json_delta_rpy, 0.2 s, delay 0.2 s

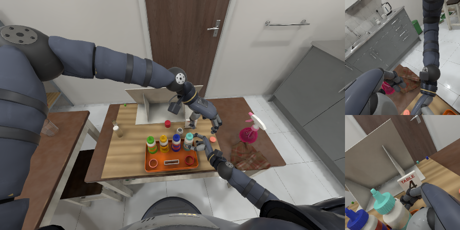R 440 -127 89, 42 83 -36, 89 -45 0, 39, tips 15 18 124, 23 71 125, 6 72 125, -10 43 56, -22 42 51. L 388 -151 290, -9 -7 -99, 32 94 -9, 59, tips 15 -9 124, 24 -84 125, 6 -84 125, -10 -41 67, -22 -39 60. Base. Camera 126 -7 702, 63 -6 -77, -9 -100 0

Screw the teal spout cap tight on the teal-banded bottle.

{"right": {"grip": 0.25}, "left": {"position": {"x": 17.4, "y": 9.2, "z": 1.1}, "rotation": {"roll": 1.2, "pitch": -1.4, "yaw": 2.7}}}
